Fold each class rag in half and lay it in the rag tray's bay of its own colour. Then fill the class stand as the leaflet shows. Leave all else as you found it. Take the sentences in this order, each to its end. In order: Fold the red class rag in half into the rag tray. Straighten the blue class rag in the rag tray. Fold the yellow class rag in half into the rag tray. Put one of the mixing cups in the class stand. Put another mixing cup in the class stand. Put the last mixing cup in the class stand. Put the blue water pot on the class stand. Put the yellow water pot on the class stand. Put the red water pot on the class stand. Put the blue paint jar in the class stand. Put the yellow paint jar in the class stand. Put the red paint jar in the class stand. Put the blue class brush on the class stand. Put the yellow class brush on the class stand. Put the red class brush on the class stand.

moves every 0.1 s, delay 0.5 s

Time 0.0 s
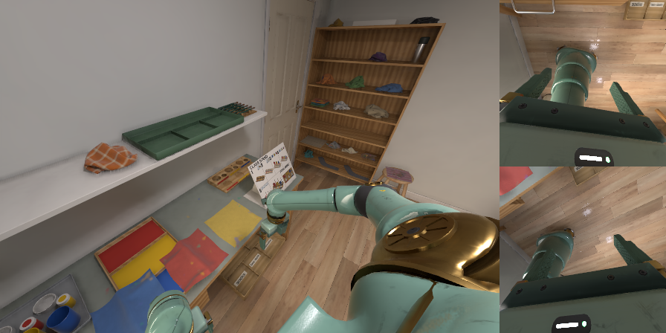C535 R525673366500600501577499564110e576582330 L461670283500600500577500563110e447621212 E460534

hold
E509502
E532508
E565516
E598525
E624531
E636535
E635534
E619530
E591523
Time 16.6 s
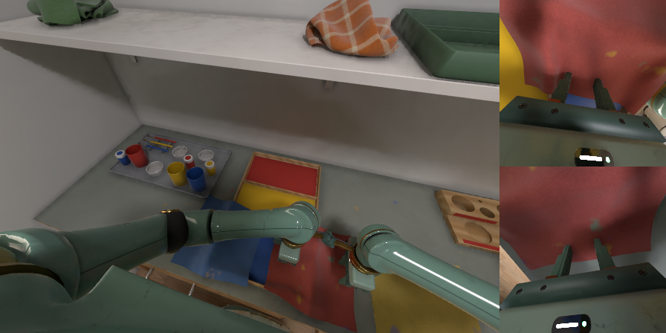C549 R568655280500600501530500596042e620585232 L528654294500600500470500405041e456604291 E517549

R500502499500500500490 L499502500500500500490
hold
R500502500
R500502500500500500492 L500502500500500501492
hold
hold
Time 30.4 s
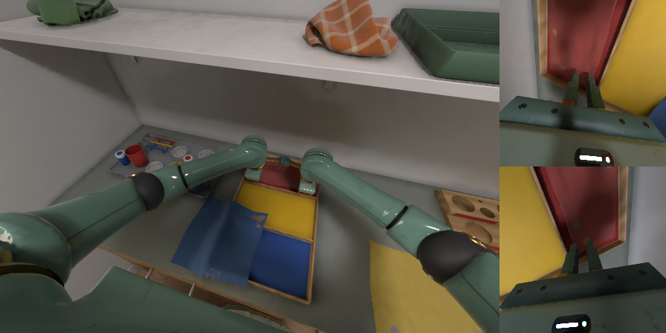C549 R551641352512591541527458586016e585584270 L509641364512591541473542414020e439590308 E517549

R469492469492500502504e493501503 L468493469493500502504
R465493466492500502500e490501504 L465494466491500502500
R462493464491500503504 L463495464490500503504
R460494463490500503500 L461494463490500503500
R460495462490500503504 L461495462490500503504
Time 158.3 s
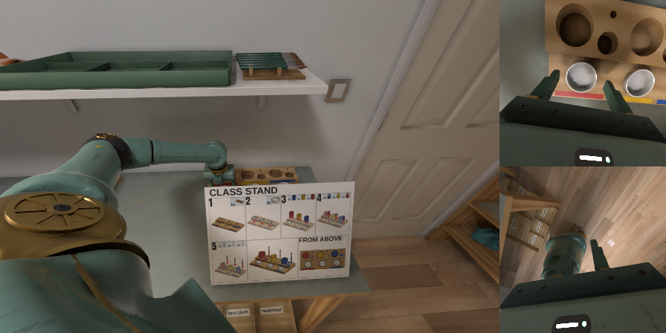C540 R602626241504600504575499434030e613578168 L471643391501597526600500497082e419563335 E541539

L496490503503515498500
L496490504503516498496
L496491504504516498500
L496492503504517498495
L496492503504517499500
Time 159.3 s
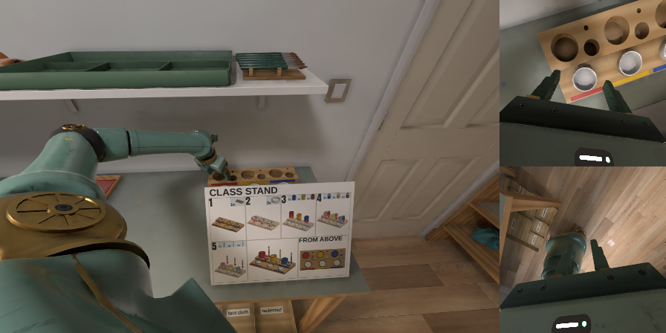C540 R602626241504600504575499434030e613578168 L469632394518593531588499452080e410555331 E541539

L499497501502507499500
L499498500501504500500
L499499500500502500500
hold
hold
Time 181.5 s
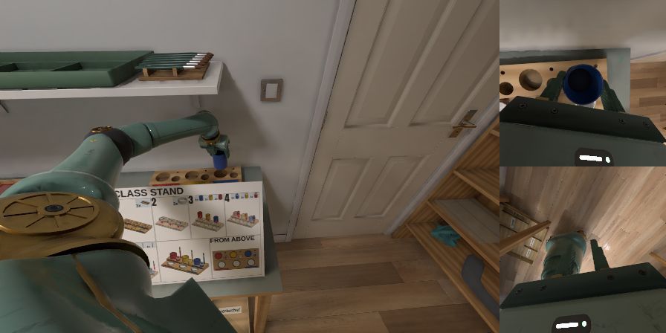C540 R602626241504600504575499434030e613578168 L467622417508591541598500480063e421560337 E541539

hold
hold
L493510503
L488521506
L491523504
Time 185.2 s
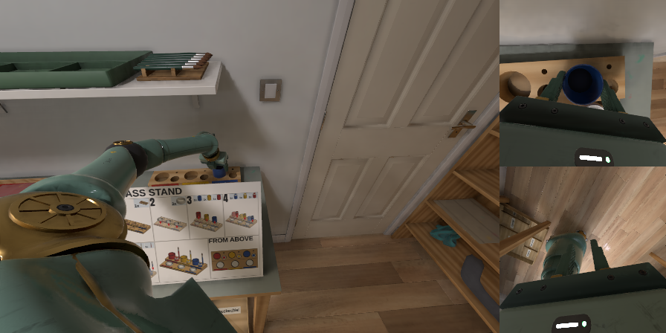C539 R602626241504600504575499434030e613578169 L464643419508591541598500480063e427569337 E541539

L500500500500500500500
hold
hold
hold
L500497500
L500487500
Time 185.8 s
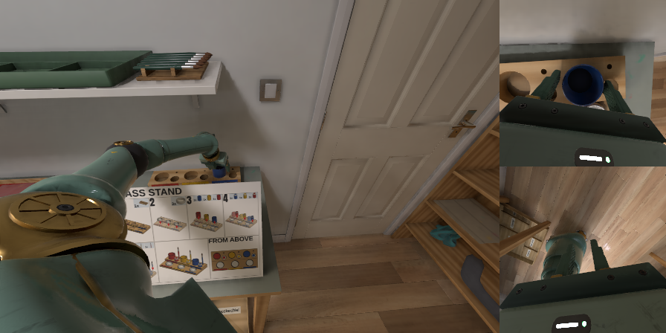C540 R602626241504600504575499434030e613578168 L464644419508591541598500480080e427569336 E541539

L500475500
L500468499
L501469497
L501479488
L502489477
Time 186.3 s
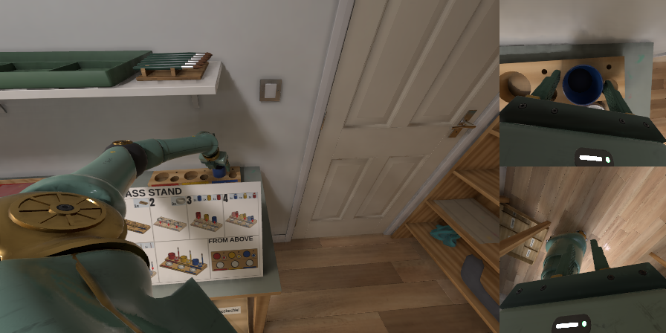C540 R602626241504600504575499434030e613578168 L464642419508591541598500480080e427568337 E541539

L503495472
L504498473
L503499483
hold
L500501499
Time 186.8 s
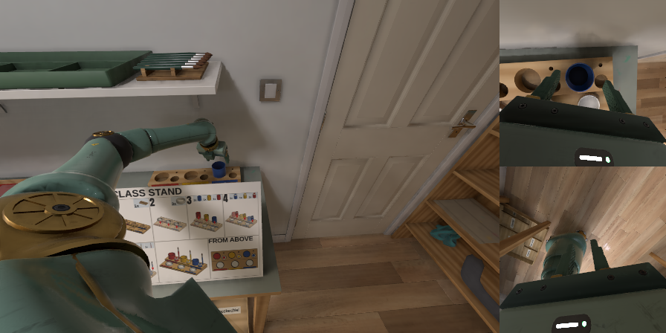C540 R602626241504600504575499434030e613578168 L465629415508591541598500480080e420562336 E541539

hold
hold
hold
hold
B499501500
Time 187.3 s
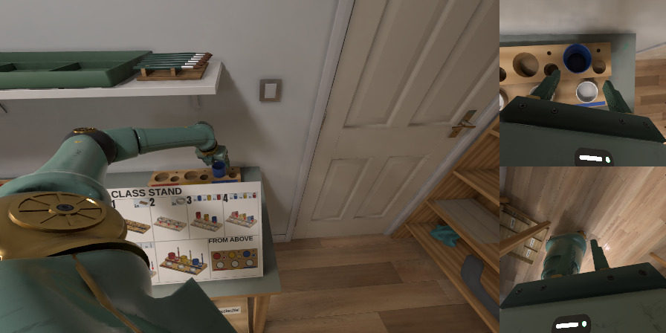C540 R602626241504600504575499434030e613578168 L466628406508591541598500480080e414558333 E541539

B497503500
B495504500
B493505500
B492506500
B491507500
B489509500
B487511500
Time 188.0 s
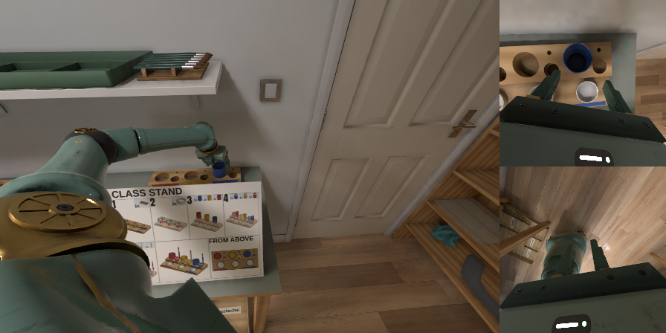C540 R602626241504600504575499434030e613578168 L466628406508591541598500480080e413558333 E541539

B485512500
B484512500
B483514500
B481515500
B480516500
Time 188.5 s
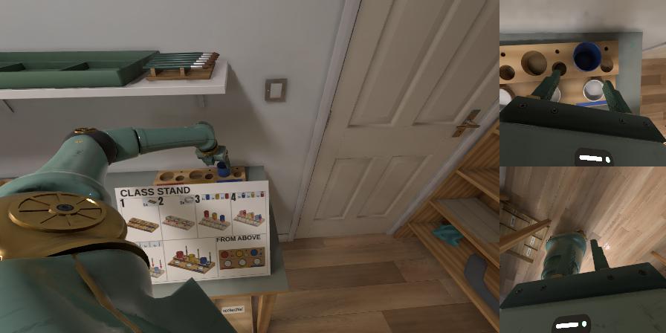C540 R602626241504600504575499434030e613578168 L466628406508591541598500480080e413558333 E541539

B478518501
B476519501
B475519500
B474520500
B473522500
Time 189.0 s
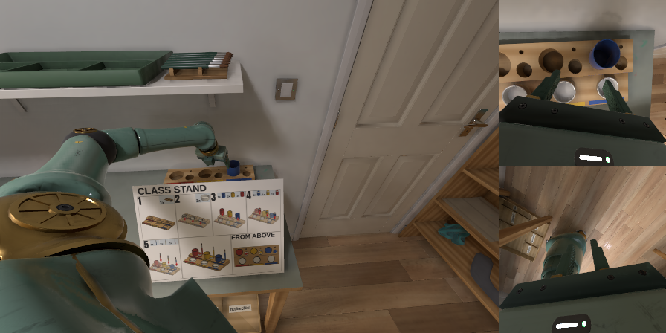C540 R602626241504600504575499434030e613578168 L466628406508591541598500480080e414558333 E541539

B472523500
B471524500
B469525500
B468526500
L499499499 B467526501
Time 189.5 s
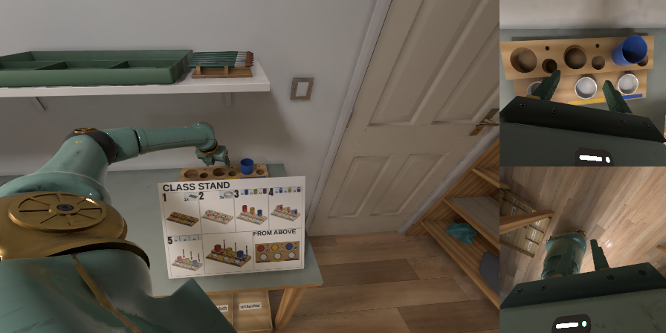C540 R602626241504600504575499434030e613578168 L466628406508591541598500480080e414559333 E541539

B465527501
B464528500
B464529500
B463530500
B462530500
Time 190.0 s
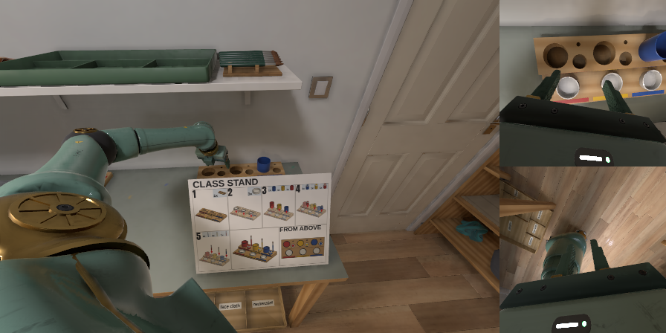C540 R602626241504600504575499434030e613578168 L466628406508591541598500480080e414559333 E541539

B462531501
B461532501
B460532500
B459532500
B458533500
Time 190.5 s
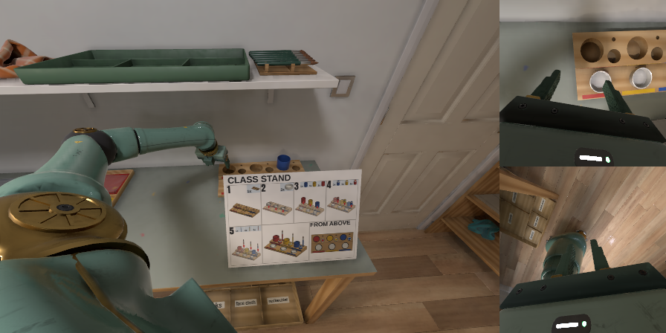C540 R602626241504600504575499434030e613578168 L466628406508591541598500480080e414558333 E541539

B458534500
B458534501
B458534501
B457534500
B457534500
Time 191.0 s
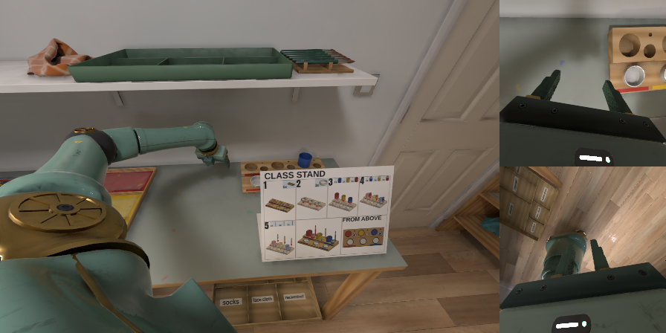C540 R602626241504600504575499434030e610578168 L466628406508591541598500480080e411558332 E541539

B457535500
B456535500
B456535501
B456535501
B456535500
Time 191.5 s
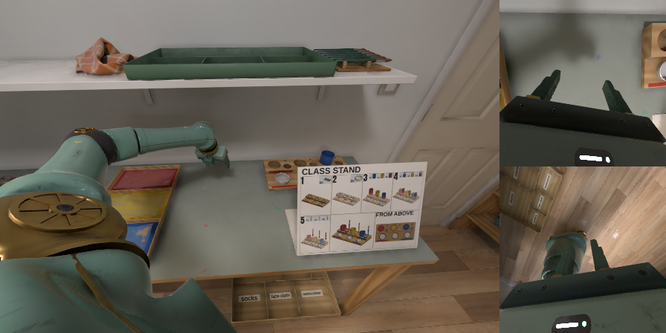C540 R602626241504600504575499434030e613578168 L466628406508591541598500480080e414558333 E541539

B457534500
B457534500
B457535501
B457535501
B458534500
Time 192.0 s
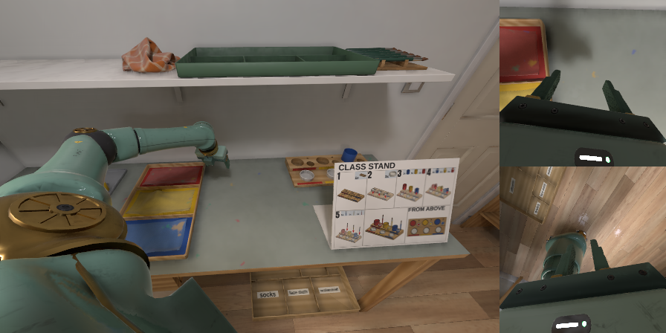C540 R602626241504600504575499434030e610578168 L466628406508591541598500480080e411558332 E541539

B458533500
B458533500
B459533500
B460532501
B460532501
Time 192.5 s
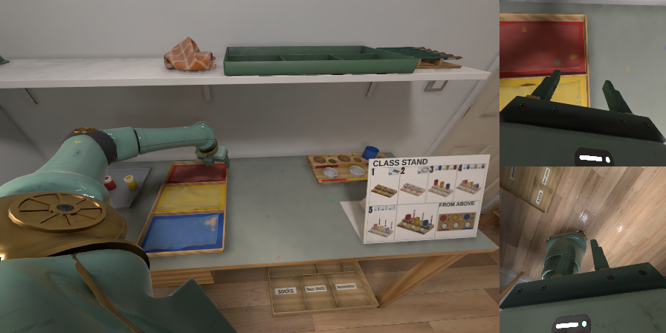C540 R602626241504600504575499434030e611578168 L466628406508591541598500480080e411558332 E541539

B461531500
B462530500
B462530500
B463530500
B465529500
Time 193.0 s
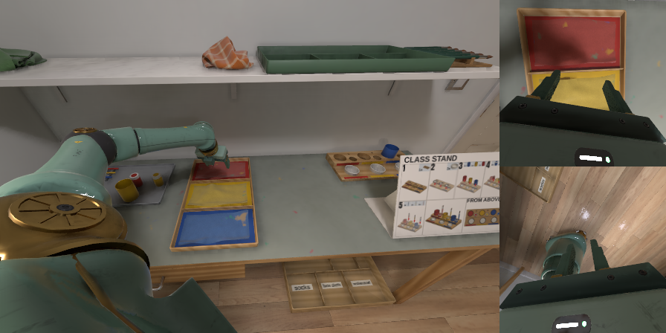C540 R602626241504600504575499434030e614578168 L466628406508591541598500480080e414558333 E541539

B466528501
B466527501
B467526500
B468525500
B470524500
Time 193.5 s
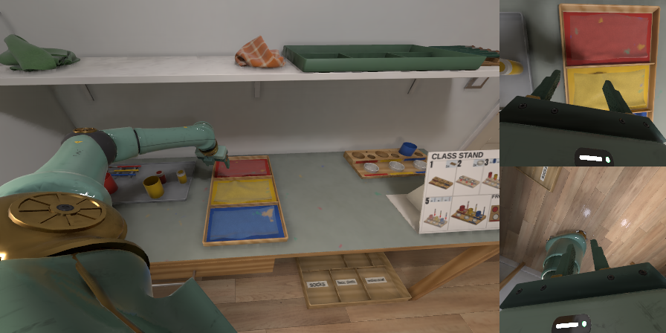C540 R602626241504600504575499434030e613578168 L466628406508591541598500480080e414558333 E541539

B471523500
B472522500
B473521500
B475520501
B476519501
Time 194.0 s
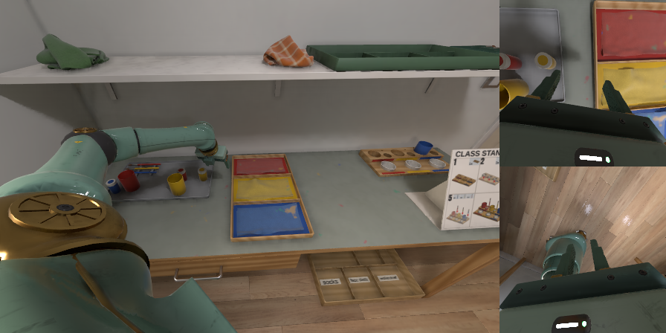C539 R602626241504600504575499434030e614578168 L466628406508591541598500480080e414558333 E541539

B477518500
B479517500
B481516500
B482515500
B483514500
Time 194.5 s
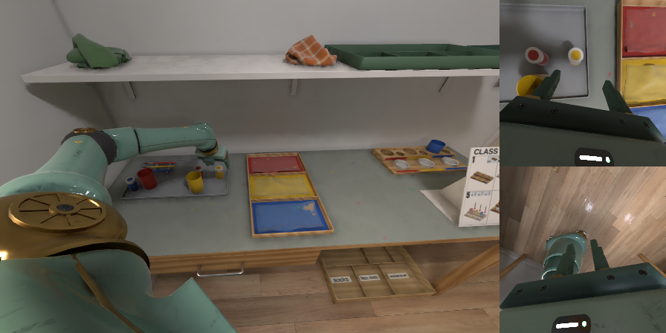C539 R602626241504600504575499434030e614578169 L466628406508591541598500480080e414558333 E541539

B485512500
B486511500
B488510500
B490508500
B491507500
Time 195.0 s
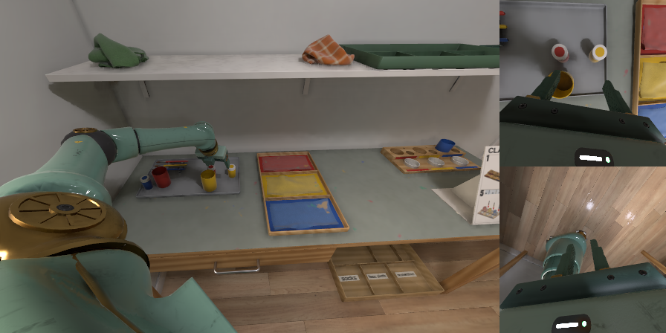C540 R602626241504600504575499434030e613578168 L466628406508591541598500480080e414558333 E541539

B492506500
B494504500
B496503500
hold
hold
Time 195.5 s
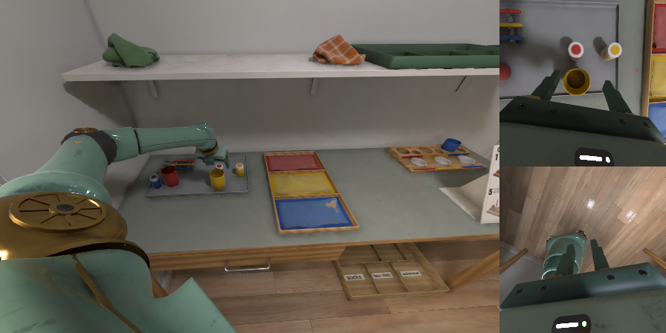C540 R602626241504600504575499434030e614578168 L466628406508591541598500480080e414558333 E541539

hold
hold
hold
L503511501
L506522501501501500500
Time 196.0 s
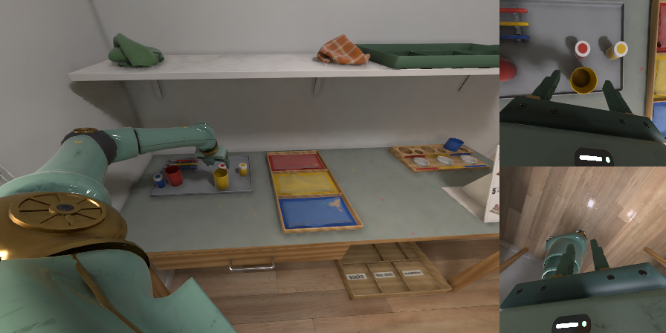C540 R602626241504600504575499434030e614578168 L466628406508591541598500480080e414558333 E541539

L505525501
L501522500
L499519499
L499517499
L500513500
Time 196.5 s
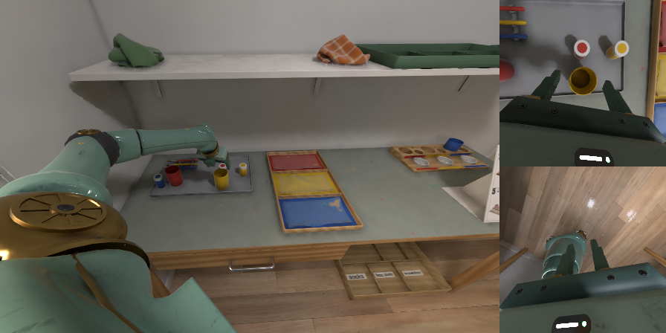C539 R602626241504600504575499434030e613578169 L467631407508591541598500480080e415559333 E541539

L500508499
L500503499
hold
hold
L500499500500500500494
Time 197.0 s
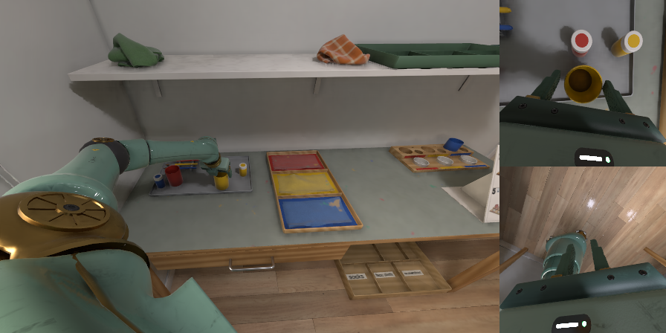C540 R602626241504600504575499434030e613578168 L468643407509591542598500479080e419566334 E541539

hold
hold
L499500500500500500494
hold
L500500500500500500494
hold
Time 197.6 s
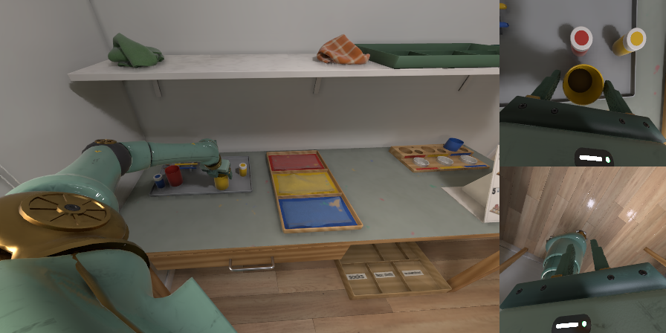C540 R602626241504600504575499434030e613578168 L468644407509590542598500479078e419566334 E541539

L500499499500500500494
hold
hold
hold
hold
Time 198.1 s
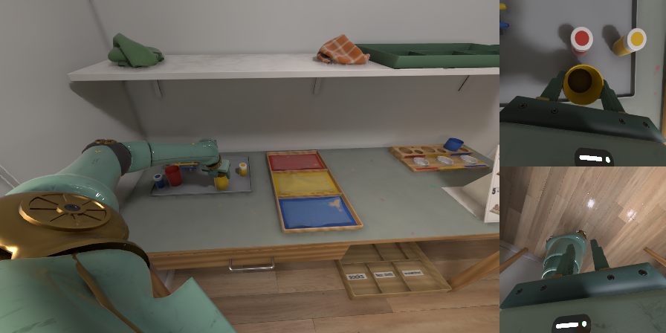C540 R602626241504600504575499434030e613578168 L468644407509591542598500479063e419566334 E541539

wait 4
L500491500
L500481500
L500471500
L500465500
L499466500
L500472501
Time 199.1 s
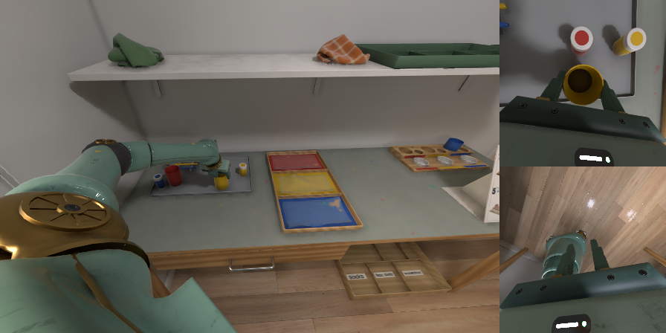C540 R602626241504600504575499434030e613578168 L468644406509591542598500479062e419566334 E541539

L501481508
L501488518
L501493522
L501495521
L501497512
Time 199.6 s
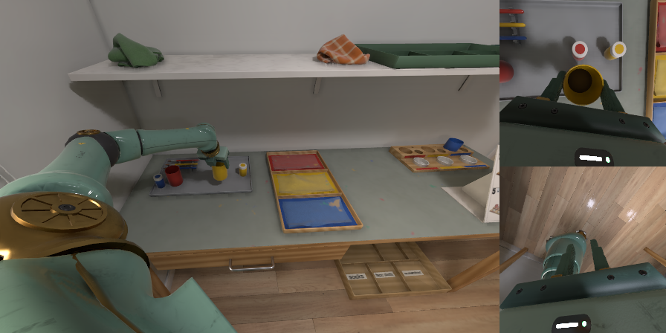C540 R602626241504600504575499434030e613578168 L468628407509590542598500479062e415560333 E541539

hold
hold
L499500500500499500500
hold
hold
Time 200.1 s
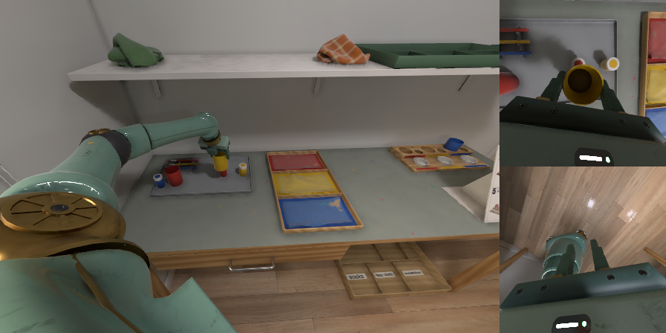C540 R602626241504600504575499434030e613578168 L468622416509591541598500479062e420561336 E541539

hold
hold
B501499500
B503498500
B504497500
B505496500
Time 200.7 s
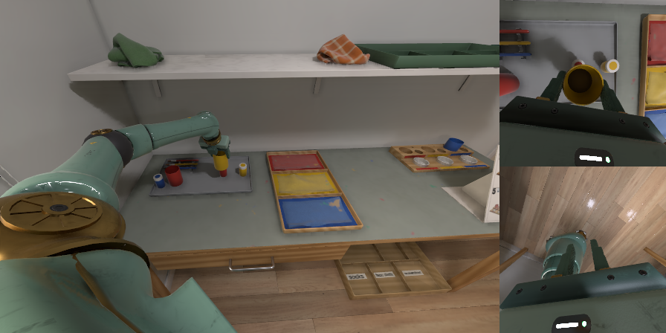C540 R602626241504600504575499434030e613578168 L468623416508591542598500480062e421561336 E541539

B506496500
L500499499 B506495500
B507494500
B509493500
B510492500
B511492500
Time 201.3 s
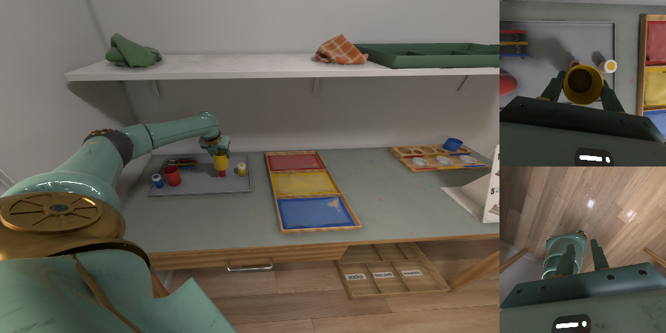C540 R602626241504600504575499434030e613578168 L468623416508591542598500480062e421561336 E541539

B512491500
B513490500
B513489500
B514489500
B516488500
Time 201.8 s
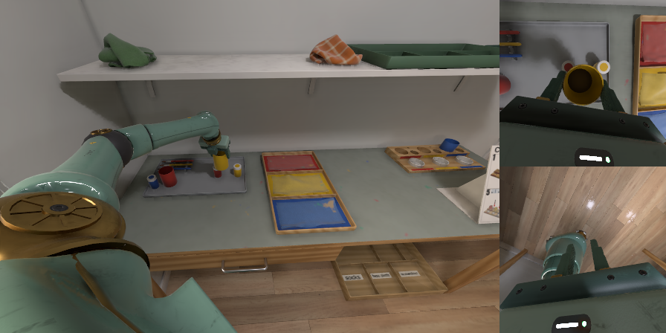C540 R602626241504600504575499434030e613578168 L468623416508591542598500480062e421561336 E541539

B517487500
B517486500
B518486500
B519485500
B520484500
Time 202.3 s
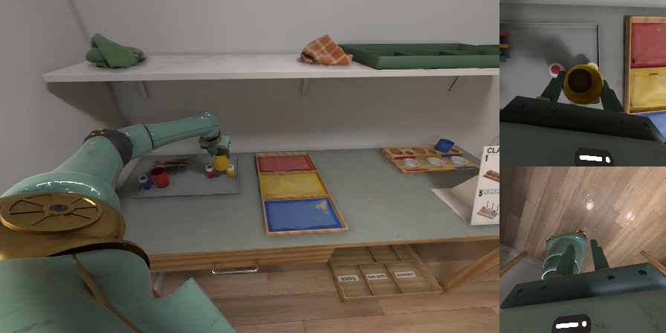C539 R602626241504600504575499434030e613578169 L468622416508591542598500480062e421561336 E541539

B521484500
B522483500
B522483500
B523482500
B524481500
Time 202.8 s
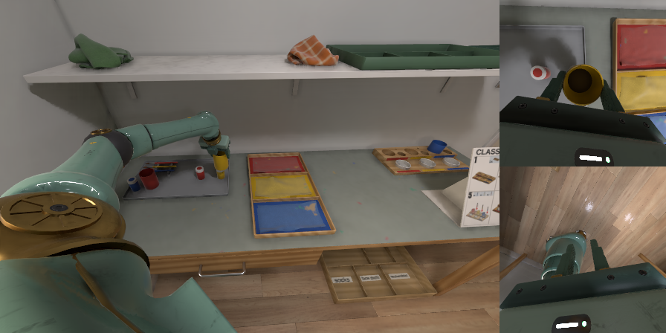C540 R602626241504600504575499434030e615578169 L468623416508591542598500480062e422561336 E541539

B525481500
B526481500
B526480500
B526479500
B527478500
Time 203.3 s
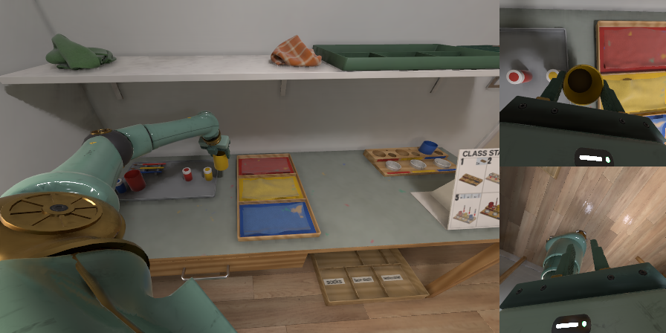C540 R602626241504600504575499434030e615578169 L468623416508591542598500480062e423561336 E541539

B528478500
B529478500
B529478500
B529477501
B530477501
